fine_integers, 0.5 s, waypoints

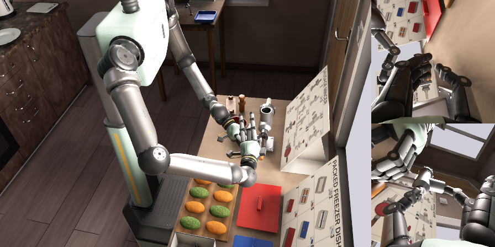R 528 -112 175, 3 100 -2, -34 3 94, 50, tips 0 -37 146, 23 101 130, 0 31 146, -23 103 129. L 515 -105 50, 70 -62 -34, -26 23 -94, 5, tips 0 13 145, 23 -11 147, 0 -11 147, -23 -11 147. Base. Camera 613 -1110 1154, -26 69 -67, 96 25 -11
52788,-11193,17530,-3321,20403,19963,5010,0,-3697,14560,2303,10120,13049,0,3083,14635,-2303,10278,12902,51457,-10456,5015,-9207,20526,-14340,543,0,1261,14494,2303,-1101,14683,0,-1052,14670,-2303,-1075,14652,0,0,0

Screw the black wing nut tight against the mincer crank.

55975,-11247,19073,-3353,20377,19993,4477,0,-3111,14449,2303,10257,12915,0,3103,14634,-2303,10290,12931,51503,-10428,5011,-9208,20528,-14333,582,0,1272,14535,2303,-1107,14703,0,-1070,14687,-2303,-1060,14703,-2,1,-3
